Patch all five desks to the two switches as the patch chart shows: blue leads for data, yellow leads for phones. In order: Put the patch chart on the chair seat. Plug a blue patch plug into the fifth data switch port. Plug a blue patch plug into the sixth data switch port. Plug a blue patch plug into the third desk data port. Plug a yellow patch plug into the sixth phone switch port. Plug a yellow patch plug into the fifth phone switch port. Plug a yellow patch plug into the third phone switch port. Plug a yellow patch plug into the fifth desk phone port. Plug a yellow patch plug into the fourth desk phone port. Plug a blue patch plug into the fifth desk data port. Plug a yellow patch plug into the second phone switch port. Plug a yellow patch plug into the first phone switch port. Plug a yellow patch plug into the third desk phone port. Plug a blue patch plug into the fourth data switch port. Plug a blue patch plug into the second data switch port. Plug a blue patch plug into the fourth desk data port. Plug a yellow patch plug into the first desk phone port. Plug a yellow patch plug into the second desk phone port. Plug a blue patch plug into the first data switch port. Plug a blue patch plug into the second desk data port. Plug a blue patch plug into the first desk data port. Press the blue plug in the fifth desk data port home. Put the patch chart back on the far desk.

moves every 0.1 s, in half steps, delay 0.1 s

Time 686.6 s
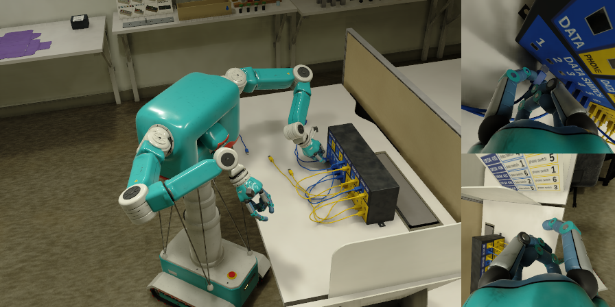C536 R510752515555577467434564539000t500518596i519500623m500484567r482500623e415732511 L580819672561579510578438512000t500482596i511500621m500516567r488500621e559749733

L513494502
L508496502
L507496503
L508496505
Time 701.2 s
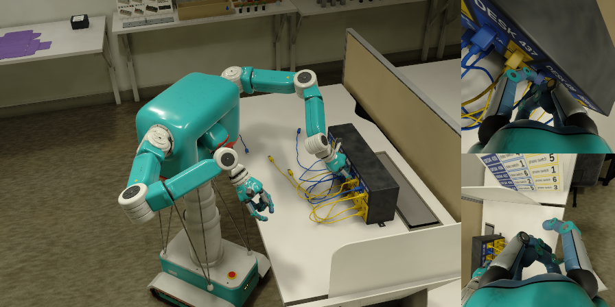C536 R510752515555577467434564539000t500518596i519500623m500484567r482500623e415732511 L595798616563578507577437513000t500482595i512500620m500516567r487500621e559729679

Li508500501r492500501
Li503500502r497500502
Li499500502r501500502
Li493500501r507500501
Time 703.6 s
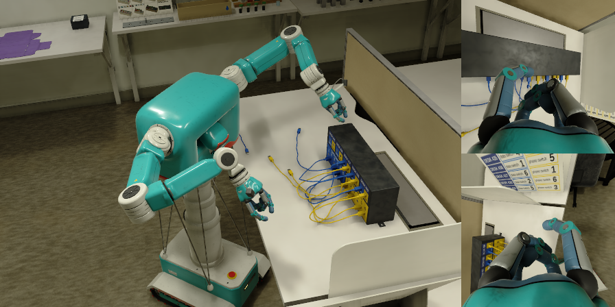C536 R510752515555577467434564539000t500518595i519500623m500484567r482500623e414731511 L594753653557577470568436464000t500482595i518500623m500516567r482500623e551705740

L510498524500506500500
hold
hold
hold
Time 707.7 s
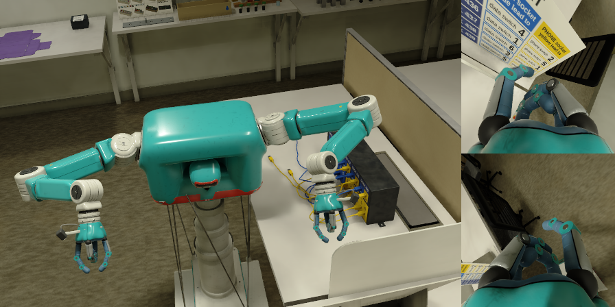C536 R387752465507577436491564576000t500518595i519500623m500484567r482500623e326731538 L555753484508577436509436424000t500482596i518500623m500516567r482500623e594706577

B550471524
B539472524
B528472524
B516472524
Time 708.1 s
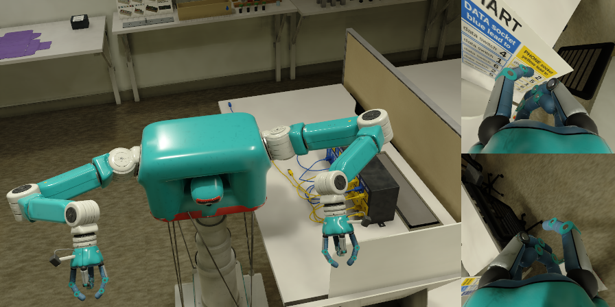C536 R390752444507577436491564576000t500518596i519500623m500484567r482500623e328731517 L557753463508577436509436424000t500482596i518500623m500516567r482500623e596706556

B507472525
B502473526
B500474519
B500475516
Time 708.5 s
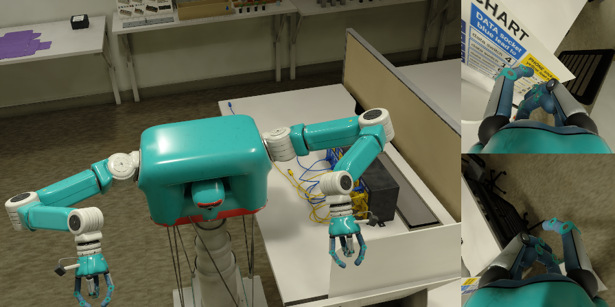C536 R397752438510577437487564575000t500518595i519500623m500484567r482500623e331731507 L563753466511576437513436425000t500482595i518500623m500516567r482500623e597706560

B501476520
B500476528
R502496502 B500477536
L503498503 B500479535
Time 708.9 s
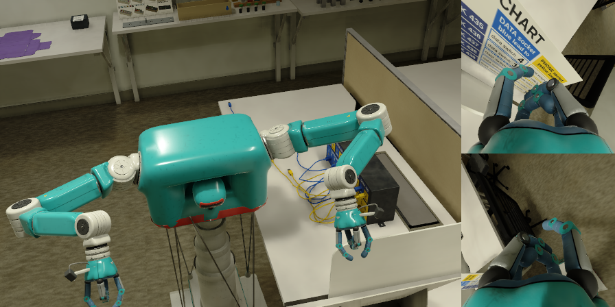C536 R406752434515577438482564574000t500518596i519500623m500484567r482500623e336731499 L570753473516577438518436426000t500482596i518500623m500516567r482500623e597706569

B500480543
R502498501 L501496502 B499481551
B499483553
L499496502 B499485556
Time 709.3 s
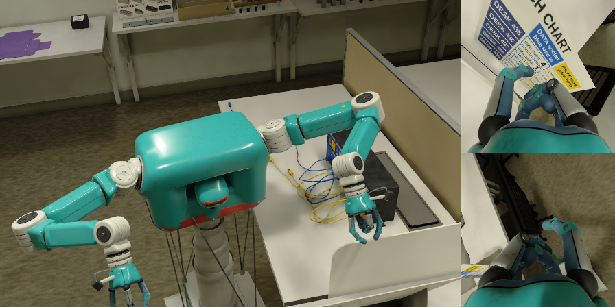C536 R424752429523577440472564571000t500518595i519500623m500484567r482500623e346732484 L582753489524576440527436429000t500482595i518500623m500516567r482500623e596706588

R500498500 B499487563
B499488568
B498491570
R500498500 L500498500 B498493573
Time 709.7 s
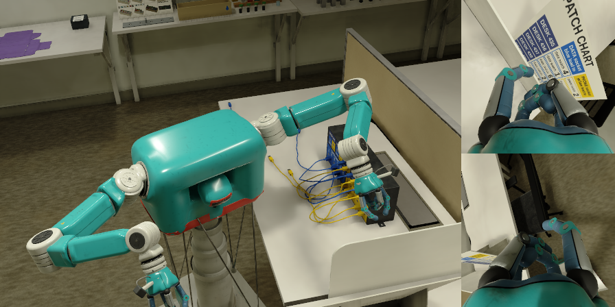C536 R451752425533577445460564565000t500518595i519500623m500484567r482500623e364732465 L595753513534576445540436435000t500482595i518500623m500516567r482500623e591706613

B499496575
R502496501 B499498578
L499496502 B499501582
B500503582
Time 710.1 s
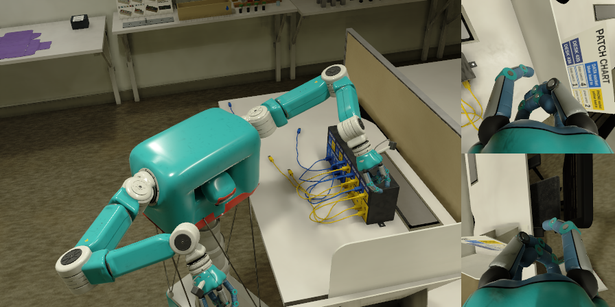C536 R484752428545577454446564555000t500518596i519500623m500484567r482500623e391732447 L605753546545577454553436445000t500482596i518500623m500516567r482500623e579706643

B501506583
B502509585
B502511586
B501514583
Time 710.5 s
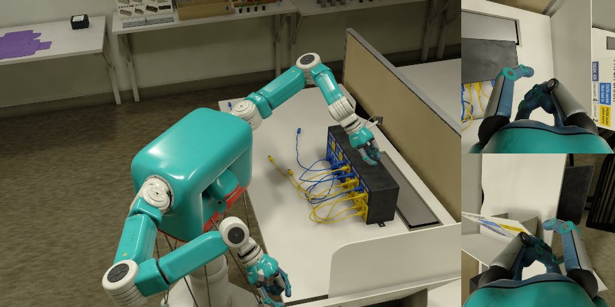C536 R520752439555577466434564540000t500518595i519500623m500484567r482500623e425732434 L607753583555576467565436460000t500482595i518500623m500516567r482500623e558706670

B501517578
R500498500 L500498500 B501520577
B500522575
B500525571
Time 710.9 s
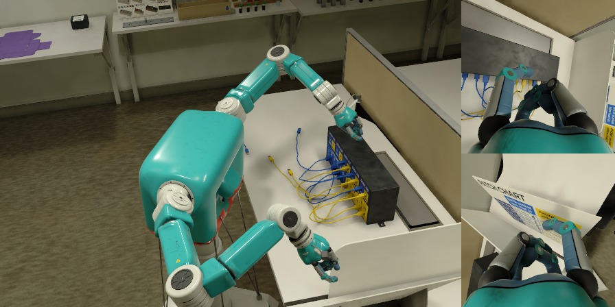C536 R554752459562577482426564521000t500518596i519500623m500484567r482500623e464732430 L601753621562576483573436479000t500482596i518500623m500516567r482500623e530706693

B500528571
L500496502 B500531567
B499533559
B498536556
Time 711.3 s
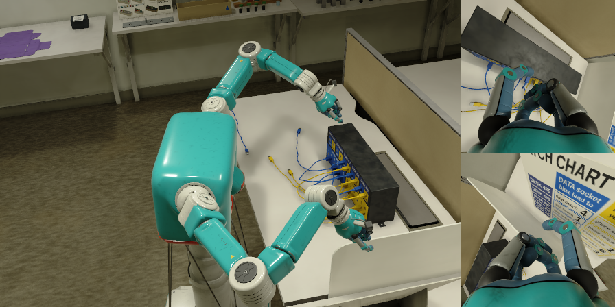C536 R581752485564577497423564503000t500518595i519500623m500484567r482500623e500732435 L588753654564577498576436497000t500482595i518500623m500516567r482500623e502706706

B498539552
B498541548
R498496500 B498543543
B497545534
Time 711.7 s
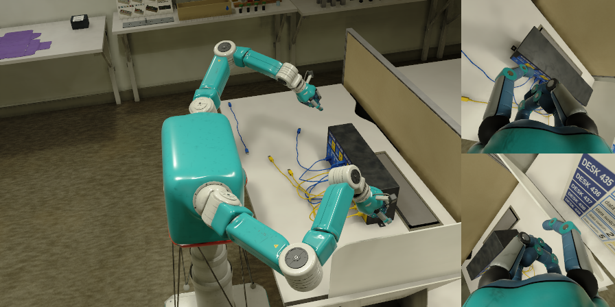C536 R599752511563577510424564487000t500518595i519500623m500484567r482500623e530732446 L571753678563576511575436512000t500482595i518500623m500516567r482500623e476706711

L500496498 B497547533
B497548540
B497549540
B499551536
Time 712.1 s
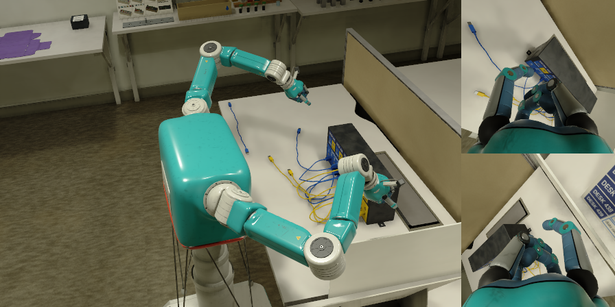C536 R605752525562577517426564479000t500518596i519500623m500484567r482500623e543732453 L560753688562576518574436520000t500482596i518500623m500516567r482500623e463706712

B500551541
B502553525
R501498498 B504554513
B504554514
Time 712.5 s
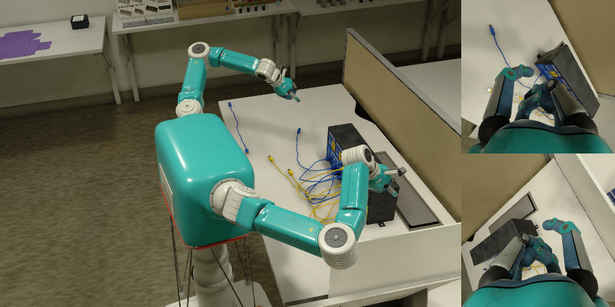C536 R608752537561577521428564473000t500518595i519500623m500484567r482500623e552732459 L551753695560577522572436526000t500482595i518500623m500516567r482500623e452706711

L497496503
R499496497
L500494496
hold
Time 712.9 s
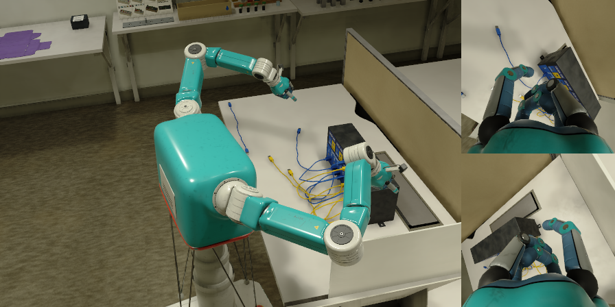C536 R609752540560577523429564471000t500518596i519500623m500484567r482500623e555731462 L547753697560577524571436528000t500482596i518500623m500516567r482500623e448706711

hold
hold
hold
hold
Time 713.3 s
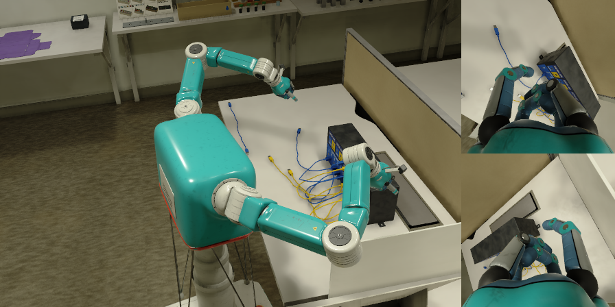C536 R609752539560577523429564472000t500518595i519500623m500484567r482500623e554731461 L548753697560576524571436527000t500482595i518500623m500516567r482500623e449706711

hold
hold
L490496492500488500500 B500500500
L485498483500476500500
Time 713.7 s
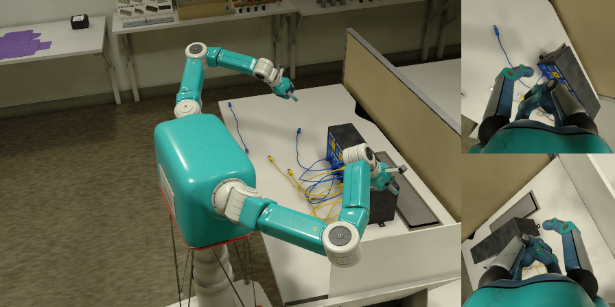C536 R609752539560577523429564472000t500518595i519500623m500484567r482500623e554731461 L548753697560577524571436528000t500482595i518500623m500516567r482500623e449706711

R493496502 L470502477500460500500
R500498489500502500500 L481520462500454500500
R502502490 L487544462500448500500
R495494496 L474558468500446500500
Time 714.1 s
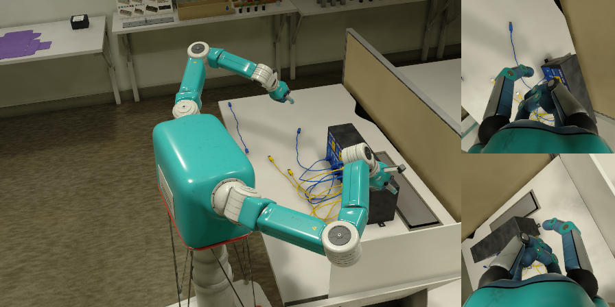C536 R609753539560577523428564472000t500518596i518500623m500484567r482500623e554731461 L543756692551577538562436545000t500482596i518500623m500516567r482500623e454705709

R494494504 L466574476500444500500e576514482
R502498507 L471586480500444500500
R502498505 L476592478500444500500
R499496502 L475592475500444500500
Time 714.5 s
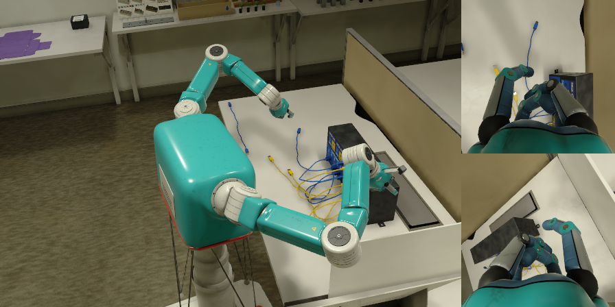C536 R609752539560577523428564472000t500518595i518500623m500484567r482500623e554731461 L538772687532577556539436566000t500482595i518500623m500516567r482500623e472709705

L473592470500444500500
L474596468499446497500e571564466
R500498500500498500500 L472604468499446497500
R497496501 L469606471500450500500
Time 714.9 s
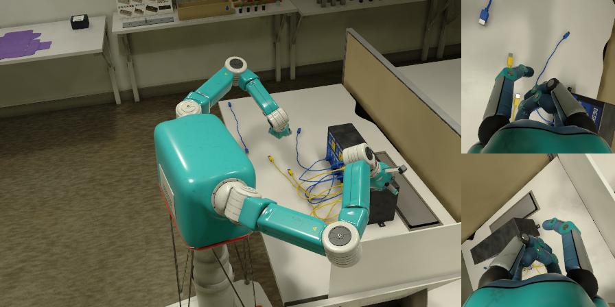C536 R609752539560577523428564473000t500518596i518500623m500484567r482500623e554731461 L532793681507577564509436576000t500482596i518500623m500516567r482500623e489722699

L470600478500460500500
L477584489500472500500
L485560501498486499500
L493536508
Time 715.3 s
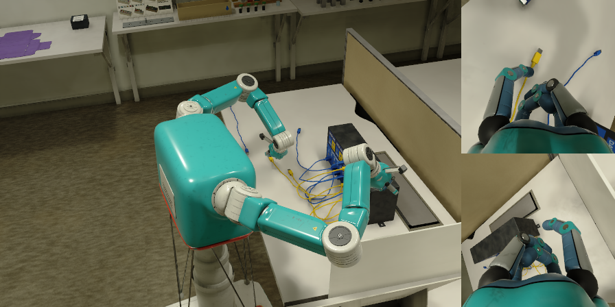C536 R609752539560577523429564472000t500518595i518500623m500484567r482500623e554731461 L526815676487576563485435575000t500482595i518500623m500516567r482500623e497739694

L497516507
hold
hold
hold
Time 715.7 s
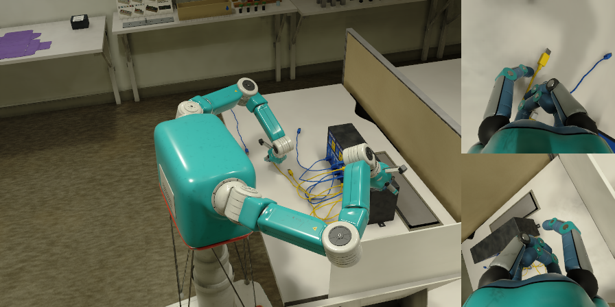C536 R609752539560577523429564472000t500518596i518500623m500484567r482500623e554731461 L525820677487577562484436575000t500482596i518500623m500516567r482500623e496742694

hold
hold
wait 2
L498504521
L497514542
